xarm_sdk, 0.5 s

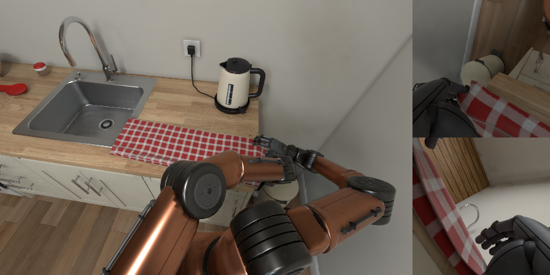R 302 -509 -2, 76 34 -55, 41 41 81, 55, tips 13 1 104, 17 68 105, 4 70 105, -11 71 102. L 205 -399 1, 73 9 -68, 54 54 64, 65, tips 13 -3 105, 17 -84 106, 3 -77 105, -11 -80 102. Head -36 52. Camera 41 -44 688, 50 -36 -79, -59 -81 0
right.set_servo_cartesian([302.4, -509.2, -2.4, 124.1, 10.1, 120.6])
right.set_gripper_position(584)
right.move_thumb(12.5, 1.5, 104.5)
right.move_index(17.3, 68.5, 105.1)
right.move_middle(3.6, 70.5, 105.4)
right.move_ring(-10.7, 71.2, 102.2)
left.set_servo_cartesian([205.2, -399.1, 0.6, 136.5, 20.4, 117.0])
left.set_gripper_position(689)
left.move_thumb(12.8, -2.6, 104.7)
left.move_index(17.3, -83.7, 105.9)
left.move_middle(3.3, -77.3, 105.1)
left.move_ring(-10.6, -80.3, 102.3)
head.move(-35.9, 52.1)

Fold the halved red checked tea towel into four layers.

right.set_servo_cartesian([293.6, -521.7, 16.5, 124.1, 10.1, 120.6])
right.set_gripper_position(494)
right.move_thumb(12.3, 1.1, 104.5)
right.move_index(17.2, 59.5, 105.1)
right.move_middle(3.7, 60.8, 105.4)
right.move_ring(-10.7, 61.5, 102.2)
left.set_servo_cartesian([198.1, -406.0, 10.1, 136.5, 20.5, 116.9])
left.set_gripper_position(572)
left.move_thumb(12.8, -9.9, 104.7)
left.move_index(17.4, -87.6, 104.5)
left.move_middle(3.4, -67.7, 105.1)
left.move_ring(-10.5, -71.6, 102.3)
